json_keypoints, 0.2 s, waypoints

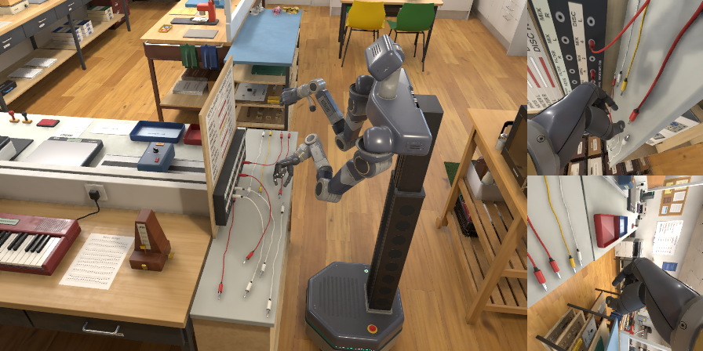R 426 -567 191, 23 -67 -71, 95 32 0, 12, tips 15 28 125, 15 66 125, 6 43 74, -10 40 66, -21 39 60. L 410 -73 51, 11 71 -70, -99 4 -12, 13, tips 16 -27 124, 15 -67 125, 6 -43 74, -9 -40 66, -21 -39 59. Base. Camera 316 1390 1222, 9 -79 -61, -99 -11 -1
{"right": {"points": [398.3, -486.9, 276.0, 410.5, -572.7, 191.4, 440.9, -562.3, 191.3], "thumb": [14.6, 27.6, 124.7], "index": [15.0, 66.5, 125.3], "middle": [6.3, 43.0, 73.9], "ring": [-9.7, 40.4, 66.2], "little": [-21.4, 39.1, 59.6]}, "left": {"points": [397.1, -158.2, 134.9, 394.2, -72.8, 49.1, 426.7, -74.1, 52.9], "thumb": [15.5, -27.3, 124.0], "index": [14.9, -66.7, 125.1], "middle": [6.4, -43.4, 73.7], "ring": [-9.5, -40.0, 66.3], "little": [-21.3, -39.4, 59.5]}, "base": [0.0, 0.0, 0.000]}

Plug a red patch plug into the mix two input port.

{"right": {"points": [398.4, -486.8, 275.9, 410.7, -572.6, 191.4, 441.0, -562.2, 191.3], "thumb": [14.7, 27.6, 124.8], "index": [14.8, 66.1, 125.2], "middle": [6.1, 43.5, 73.6], "little": [-20.7, 39.1, 59.0]}, "left": {"points": [397.7, -158.3, 130.8, 394.5, -73.3, 44.5, 427.3, -74.4, 48.5], "thumb": [15.5, -27.2, 124.0], "index": [14.9, -66.5, 125.3], "middle": [6.3, -43.5, 73.9], "ring": [-9.5, -40.0, 66.4], "little": [-21.3, -39.4, 58.7]}, "base": [0.1, 0.0, 0.000]}
